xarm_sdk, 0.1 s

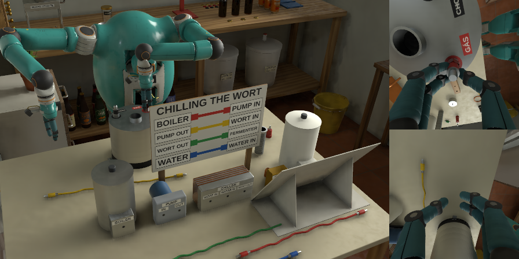R 391 -453 973, 0 0 -100, -100 -9 0, 21, tips 0 -20 146, 12 19 147, -12 18 146. L 344 -56 1000, 1 2 -100, -94 34 0, 7, tips 0 13 144, 12 -17 147, -12 -6 145. Base. Camera 1815 -510 1877, -76 35 -55, 40 91 2
right.set_servo_cartesian([391.2, -452.8, 973.2, 180.0, 0.2, -84.7])
right.set_gripper_position(142)
right.move_thumb(0.0, -19.9, 145.5)
right.move_index(11.5, 18.5, 147.0)
right.move_middle(-11.5, 18.2, 146.2)
left.set_servo_cartesian([344.0, -55.9, 1000.4, -180.0, 1.1, -109.8])
left.set_gripper_position(50)
left.move_thumb(0.0, 13.3, 144.1)
left.move_index(11.5, -16.8, 146.6)
left.move_middle(-11.5, -5.8, 145.1)
base.move(0.0, 0.0, 0.0)

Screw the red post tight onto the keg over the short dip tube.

right.set_servo_cartesian([391.3, -453.8, 972.7, 180.0, 0.2, -84.8])
right.set_gripper_position(143)
right.move_thumb(0.0, -20.1, 145.5)
right.move_index(11.5, 18.6, 146.9)
left.set_servo_cartesian([344.2, -57.5, 1000.9, -179.9, 1.2, -114.5])
left.set_gripper_position(2)
left.move_thumb(0.0, -6.7, 133.8)
left.move_index(11.5, 6.1, 136.8)
left.move_middle(-11.5, 1.5, 140.7)
base.move(-0.1, 0.0, 0.0)
